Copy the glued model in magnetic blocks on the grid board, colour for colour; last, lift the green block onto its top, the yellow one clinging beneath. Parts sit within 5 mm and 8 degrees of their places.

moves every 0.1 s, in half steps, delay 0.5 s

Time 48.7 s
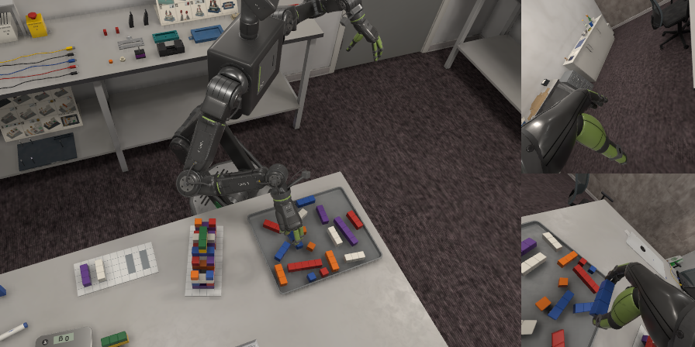C554 R542823427501600500545499411069t515504625i524588625m506588625r490542556l478542551e461801457 L618773604500600500409500542096t515512623i521394624m504394625r487393622l472396602e573769673

R373466484501504502500
R371472485500504500500
R371480485500504500500
R371490485499504503500
R371496485499504503500
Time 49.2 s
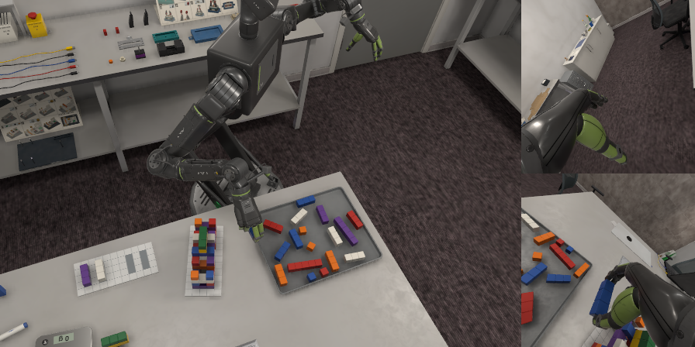C554 R508814424501600499543499410069t515504625i524588625m506588625r490542556l478542551e435797473 L618773605500600500409500541096t515512623i521394624m504394625r487393622l472396602e573769673

R371498485500504500500e486496558
R377512487500504500500e507518545
R389542488e515526543
R399570489501504502500
R407584489
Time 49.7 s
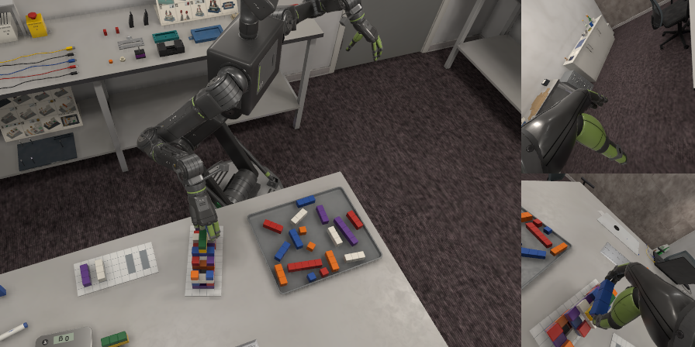C554 R474809420501600499540499408069t515504625i524588625m506588625r490542556l478542551e423795494 L617773605500600500409500542096t515512623i521394624m504394625r487393622l472396602e573769673

R410590492499504503500t503534496i498482499m499484497r500501500
R412590491
R415590491498502501500
R425586492
R442576493
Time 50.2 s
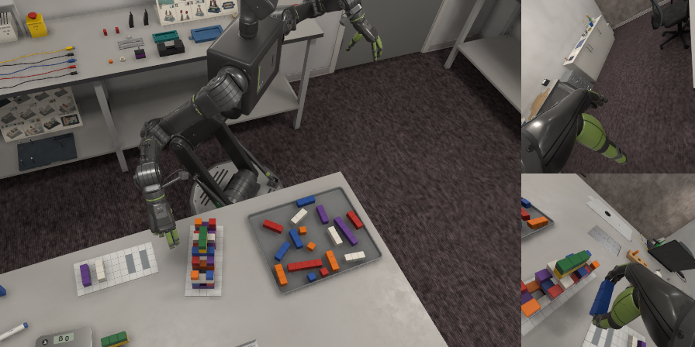C554 R442819417501600500537499407069t515504625i524588625m506588625r490542556l478542551e423798507 L617773605501600500409500542096t515512623i521394624m504394625r487393622l472396602e573769673

R466560495
R486538497
R497516499
hold
Rt501534496
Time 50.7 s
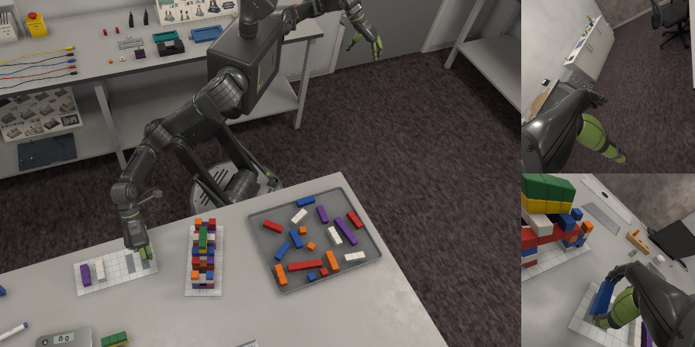C554 R421841415501600499535499406069t516504625i523588625m506588625r490543556l478542551e426801510 L617773605501600500409501542096t515512623i521394624m504394625r487393622l472396602e573769673

R502498499
R501504497
R502520496501500497500
R504530495
R504530495501500497500t500534496
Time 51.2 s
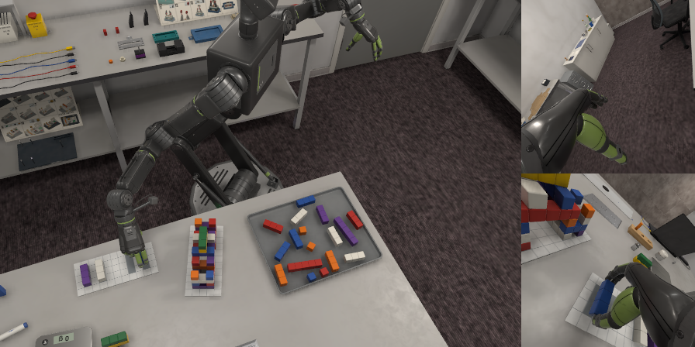C554 R416850415500600499535499406069t516504625i523588625m506588625r490543556l478542551e427802508 L617773605501600500409500541096t515512623i521394624m504394625r487393622l472396602e573769673

R503522498
R503514501
R501506502
hold
hold
hold
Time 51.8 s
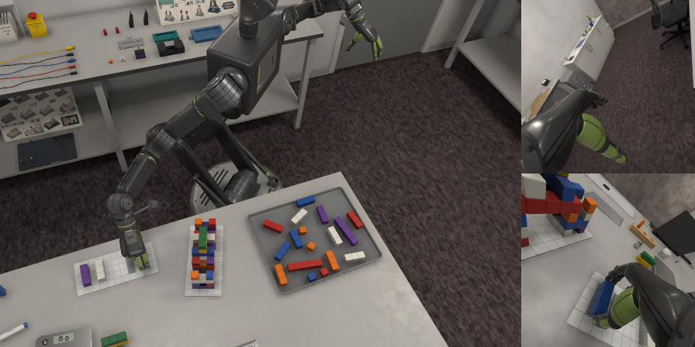C554 R417856414502600499535498406069t516504625i523588625m506588625r490543556l478542551e429804506 L617773605501600500409500542096t515512623i521394624m504394625r487393622l472396602e573769673

hold
R502500499
R504500500
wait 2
R503500498t501531497i500484499m500486498
Rt500514500i500493500m500493499
